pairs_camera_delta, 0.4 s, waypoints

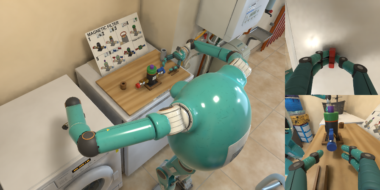R 166 -189 1557, -72 68 -18, -67 -58 47, 46, tips 0 -32 146, 12 31 147, -12 31 146. L -333 198 1263, -4 66 75, -67 -58 47, 8, tips 0 12 144, 12 -13 146, -12 -13 146. Base. Camera 1116, 4 -66 -75

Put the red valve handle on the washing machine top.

R: position x=+0 y=+0 z=+0 grip=-1 thumb thumb_x=+0 thumb_y=+0 thumb_z=+0 index index_x=+0 index_y=-1 index_z=+0 middle middle_x=+0 middle_y=+0 middle_z=+0 | L: position x=+0 y=+1 z=+2 grip=+7 thumb thumb_x=+0 thumb_y=+4 thumb_z=+0 index index_x=+0 index_y=-4 index_z=+0 middle middle_x=+0 middle_y=-4 middle_z=+0 | base forward=+0 left=+0 turn_left=+0.0
